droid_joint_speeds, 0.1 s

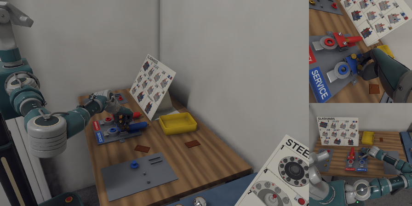R joints 100 90 -110 133 66 -50 30, 415 -253 941, 0 0 -100, 93 36 0, 10, tips 11 35 124, 25 58 125, 6 61 125, -10 41 58, -21 40 53. Torso joints 680. Base. Camera 51 -1087 1530, 49 74 -46, 83 -56 -1

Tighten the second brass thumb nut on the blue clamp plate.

[-0.03, -0.03, 0.00, 0.06, -0.24, -0.08, 0.41, 1.00, 0.010, 0.001, 0.000, 0.000, 0.000, 0.000, 0.000, 0.000, 0.000, -0.005, 0.008, -0.010, -0.001, 0.003, -0.010, 0.000, 0.000, 0.000, 0.00]
